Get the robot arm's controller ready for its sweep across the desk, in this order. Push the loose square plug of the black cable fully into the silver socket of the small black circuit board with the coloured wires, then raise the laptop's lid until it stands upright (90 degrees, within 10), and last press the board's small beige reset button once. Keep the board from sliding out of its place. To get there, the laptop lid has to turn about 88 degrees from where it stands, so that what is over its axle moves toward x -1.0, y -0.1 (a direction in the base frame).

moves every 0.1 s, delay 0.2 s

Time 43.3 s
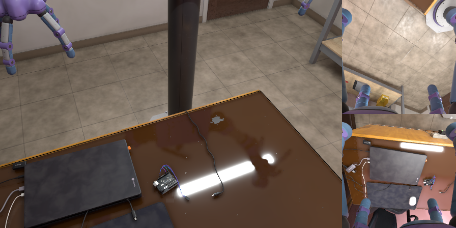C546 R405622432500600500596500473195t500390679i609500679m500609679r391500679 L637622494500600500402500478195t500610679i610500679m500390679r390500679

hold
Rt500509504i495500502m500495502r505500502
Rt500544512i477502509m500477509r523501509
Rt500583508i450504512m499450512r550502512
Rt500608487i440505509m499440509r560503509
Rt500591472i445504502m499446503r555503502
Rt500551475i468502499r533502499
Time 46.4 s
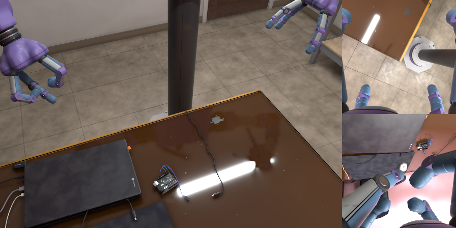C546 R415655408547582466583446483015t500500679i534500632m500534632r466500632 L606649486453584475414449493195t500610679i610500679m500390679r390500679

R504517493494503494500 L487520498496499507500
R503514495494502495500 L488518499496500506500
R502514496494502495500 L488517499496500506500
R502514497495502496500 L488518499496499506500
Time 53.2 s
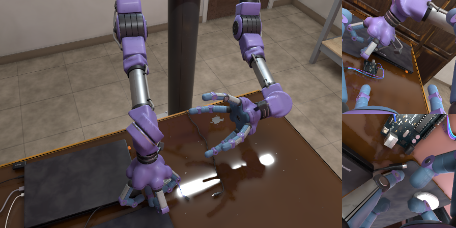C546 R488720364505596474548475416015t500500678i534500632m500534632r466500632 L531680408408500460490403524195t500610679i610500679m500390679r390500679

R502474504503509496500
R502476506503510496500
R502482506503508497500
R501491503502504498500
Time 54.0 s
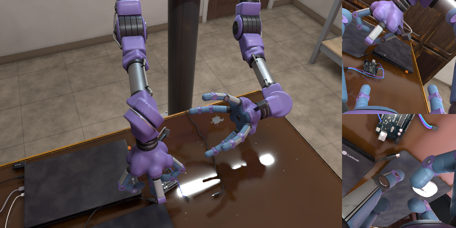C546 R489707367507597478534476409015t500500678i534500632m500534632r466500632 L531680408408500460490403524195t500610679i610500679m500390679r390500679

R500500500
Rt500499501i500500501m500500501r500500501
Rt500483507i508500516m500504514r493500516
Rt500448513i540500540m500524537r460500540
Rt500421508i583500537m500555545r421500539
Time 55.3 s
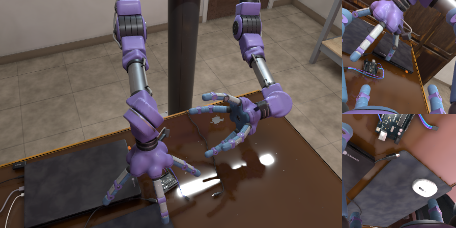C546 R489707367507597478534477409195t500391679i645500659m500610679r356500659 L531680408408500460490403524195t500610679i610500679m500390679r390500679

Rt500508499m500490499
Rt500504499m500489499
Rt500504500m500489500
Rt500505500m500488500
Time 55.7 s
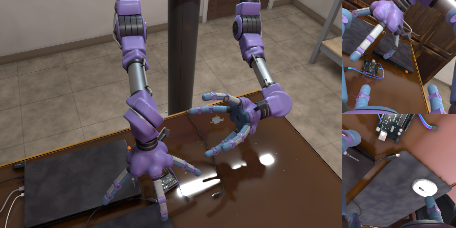C546 R489707367507597478534477409169t500406679i646500657m500595679r354500658 L531680408408500460490403524195t500610679i610500679m500390679r390500679

Rt500507500m500487500
Rt500508500m500488500
Rt500508500m500488500
Rt500508500m500488500
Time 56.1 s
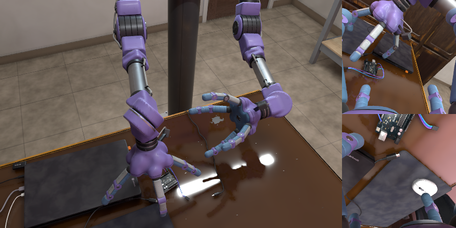C546 R489707367507597478534477409147t500413679i646500657m500580679r354500658 L531680408408500460490403524195t500610679i610500679m500390679r390500679

Rt500508500m500488500
Rt500508500m500488500
Rt500508500m500488500
Rt500511500m500488500
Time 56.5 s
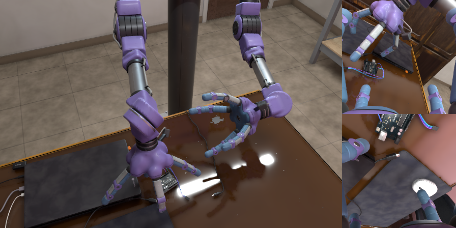C546 R489707367507597478534477409122t500424679i646500657m500565679r354500658 L531680408408500460490403524195t500610679i610500679m500390679r390500679

Rt500512500m500488500
Rt500512500m500488498
Rt500512500m500488494
Rt500512500m500489490
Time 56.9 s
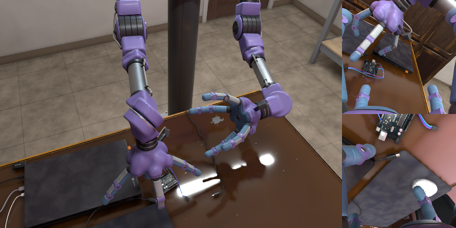C546 R489707367507597478534477409098t500435679i646500657m500553679r354500658 L531680408408500460490403524195t500610679i610500679m500390679r390500679

Rt500512499m500487486
Rt500512494m500488490
Rt500512489m500489494
Rt500511488m500490498
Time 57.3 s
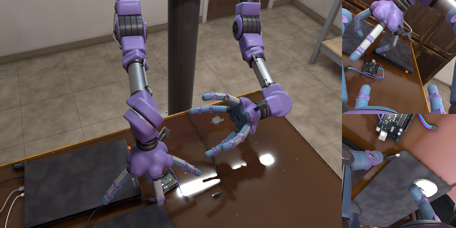C546 R489707367507597478534477409063t500452678i646500657m500535666r354500658 L531680408408500460490403524195t500610679i610500679m500390679r390500679

Rt500512490m500494500
Rt500510494m500495500
Rt500507497m500496500
Rt500504500
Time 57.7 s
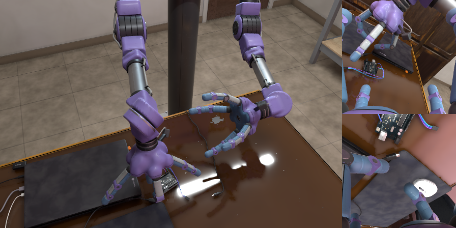C546 R489707367507597478534477409037t500468664i646500657m500525663r354500658 L531680408408500460490403524195t500610679i610500679m500390679r390500679

Rt500504500
Rt500504500
Rt500502499
R500501500t500503498i498500502m500496497r502500502
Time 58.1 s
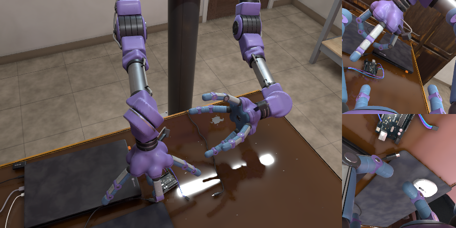C546 R489707367507597478534477409028t500474663i646500657m500521663r354500658 L531680408408500460490403524195t500610679i610500679m500390679r390500679

R499507500t500503500i500499500m499500500r500499500
R499513499t500502499i499500501m500497498r501500501
R498521499t500503498i493500505m500494497r506500505
R497525499t500500501i501500499m500502501r499500499
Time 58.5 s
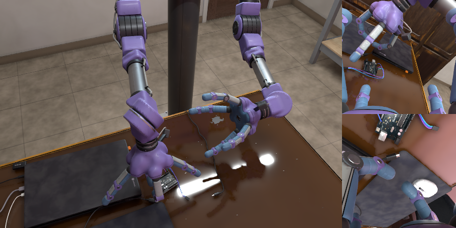C546 R489709367507597478534477409022t500478662i645500658m500520662r355500658 L531680408408500460490403524195t500610679i610500679m500390679r390500679

R497524500
R498519499
R500515499
R500513500
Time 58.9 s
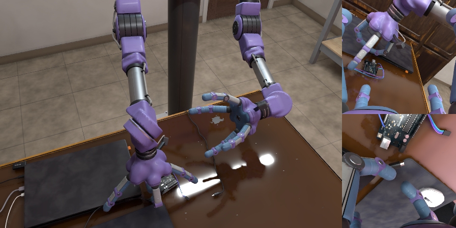C546 R488717366507597478534477409021t500479662i644500659m500519662r356500659 L531680408408500460490403524195t500610679i610500679m500390679r390500679

R500511500
R500510501t500501500m500499500
R500508503501499500500
R501505506502497500500m500499500
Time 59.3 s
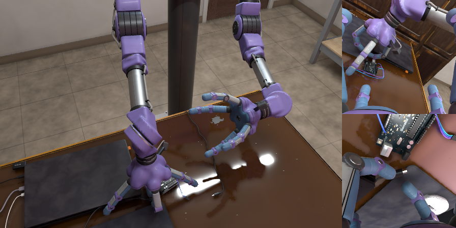C546 R488724366507597478534477409023t500479663i646500657m500521662r354500658 L531680408408500460490403524195t500610679i610500679m500390679r390500679

R501502506503497500500
R500501507503496501500
R499500507503496501500t500503498i498500502m500497498r502500501
R499501507503496500500t500505497i493500506m500493496r507500506
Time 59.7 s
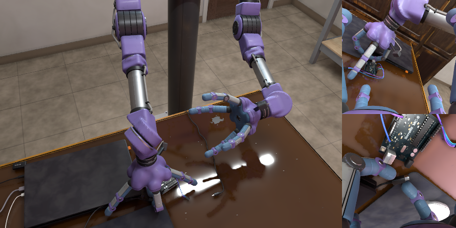C546 R488726368508598481537479409021t500480663i646500657m500520662r354500658 L531680408408500460490403524195t500610679i610500679m500390679r390500679

R498500506503496500500t500508495m500488493r508500506
R498500506503497500500t500508495i492500506m500487492r508500506
R499500504502498500500t500505497i492500506m500492495r508500506
Rt500496504i507500494m500507506r493500495
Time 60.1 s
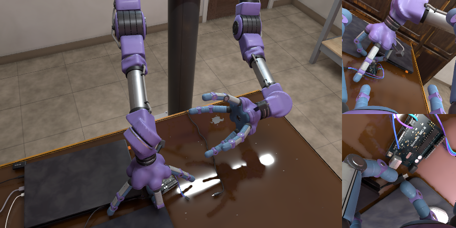C546 R488726371508599485543483411010t500485660i641500662m500514659r360500662 L531680408408500460490403524195t500610679i610500679m500390679r390500679

Rt500495504m500508506r493500495
Rm500509507r490500492
Rt500498501m500503502r495500496
Rt500500499m500499499
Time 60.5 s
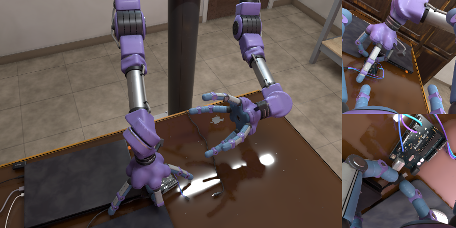C546 R487726372508599487544485412017t500482663i644500659m500518663r358500661 L531680408408500460490403524195t500610679i610500679m500390679r390500679

Rm500499498
R499500498t500498500m500502499
R498500496
R498500497t500498500m500502500
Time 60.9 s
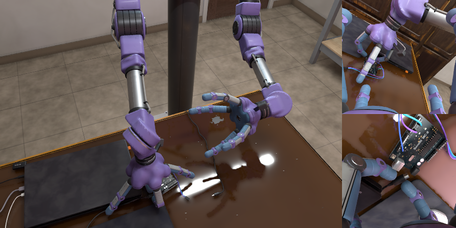C546 R487726372508599487544485412018t500481663i646500658m500519663r354500657 L531680408408500460490403524195t500610679i610500679m500390679r390500679

R499502500
R500503501
R500503501
R499503501t500499501
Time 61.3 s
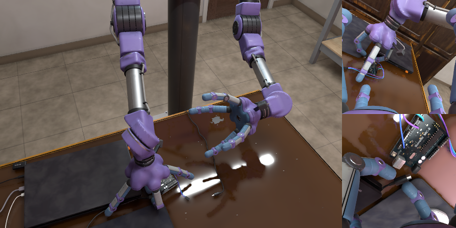C546 R487726371508599487544484412022t500479662i646500658m500521663r354500657 L531680408408500460490403524195t500610679i610500679m500390679r390500679

hold
R499503502t500503501
hold
Rt500503501
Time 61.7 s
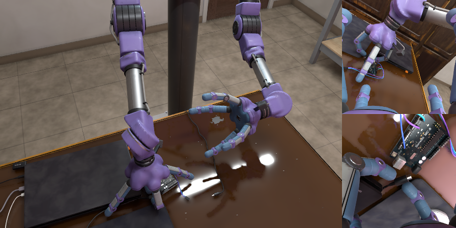C546 R487726371508599487544484412022t500480662i646500658m500521663r354500657 L531680408408500460490403524195t500610679i610500679m500390679r390500679

Rt500503501
Rt500503501
Rt500503501
Rt500503501
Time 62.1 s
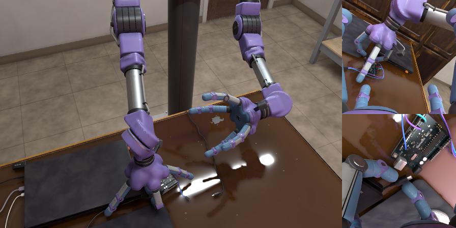C546 R486727372508599487544485412016t500486661i646500658m500521663r354500657 L531680408408500460490403524195t500610679i610500679m500390679r390500679

Rt500503501
Rt500503501
Rt500503501
Rt500499501m500499500
